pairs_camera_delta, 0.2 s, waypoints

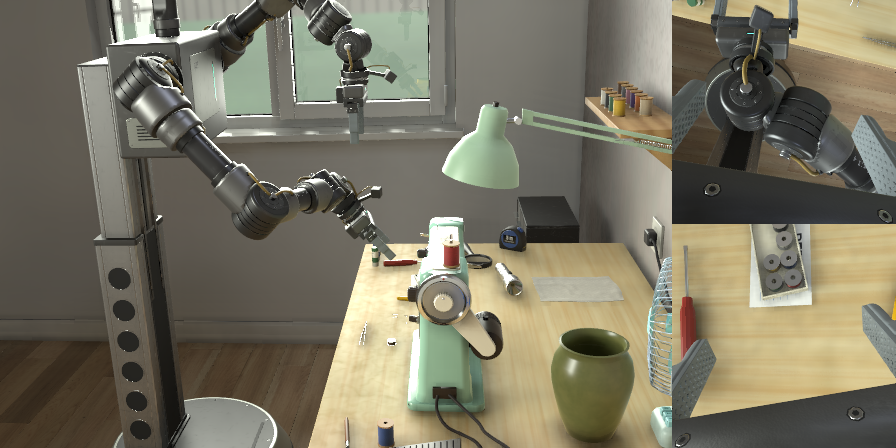R 132 59 2071, 68 68 26, 7 30 -95, 110. L 51 -217 1928, 5 95 30, -13 31 -94, 110. Camera 791, -5 -95 -30

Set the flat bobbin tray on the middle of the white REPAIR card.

R: position x=-8 y=-4 z=-2 rotation rx=-0.1 ry=+0.0 rz=+0.2 | L: position x=+1 y=+0 z=+0
